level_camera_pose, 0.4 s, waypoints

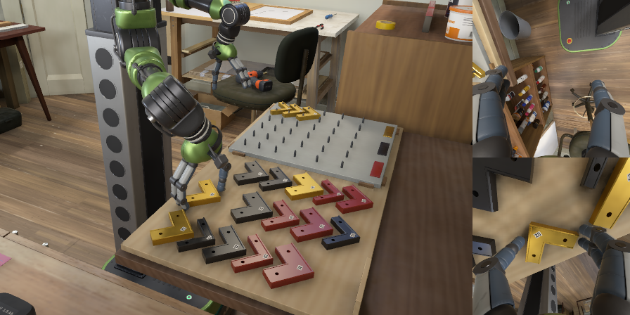R -56 495 745, 0 100 1, -77 0 -63, 85, tips 0 -51 146, 12 50 147, -12 51 147. L -5 463 1380, 19 96 -19, -76 27 59, 126, tips 0 75 145, 12 -74 147, -12 -74 147. Base. Camera 1420, 2 48 88, 100 -3 0
R486624436500600501423500437085t500500500i500500500m500500500 L499616595519596481424527559126t500500500i500500500m500500500 B500500500

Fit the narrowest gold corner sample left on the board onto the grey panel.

R486624436500600501423500437059t500508500i500491500m500491500 L499616595520596481424528559126
